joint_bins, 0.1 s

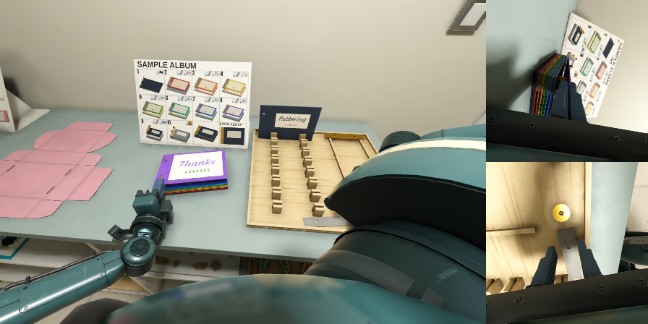R joints 52 128 -91 141 -100 53 -42, 146 -437 43, 0 0 -100, -85 53 0, 33. L joints 63 18 -107 96 143 58 -159, 527 -67 50, 87 -48 -10, 9 -4 100, 1. Torso joints 354. Base. Head -36 44. Camera 96 -48 486, 58 -42 -70, -59 -81 0

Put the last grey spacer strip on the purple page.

128 127 128 128 128 128 129 76 128 128 128 128 128 128 128 0 128 128 128 128 128 128
